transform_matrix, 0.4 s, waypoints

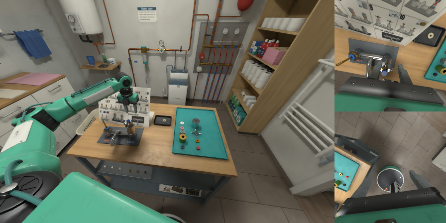R 420 -421 1142, 0 0 -100, -57 -82 0, 110. L 567 434 1020, 0 0 -100, 27 -96 0, 46. Base. Camera 134 29 1481, 71 26 -65, 35 -94 0
right matrix: 0.822 -0.570 0.002 0.420 -0.570 -0.822 0.002 -0.421 0.001 -0.003 -1.000 1.142; gripper: 0.110
left matrix: 0.962 0.271 -0.003 0.567 0.271 -0.962 0.003 0.434 -0.002 -0.004 -1.000 1.020; gripper: 0.046
base: 0.000 0.000 0.000

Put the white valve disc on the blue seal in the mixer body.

right matrix: 0.822 -0.570 0.002 0.420 -0.570 -0.822 0.002 -0.422 0.001 -0.003 -1.000 1.142
left matrix: 0.963 0.271 -0.001 0.643 0.271 -0.963 0.002 0.311 -0.001 -0.003 -1.000 0.994
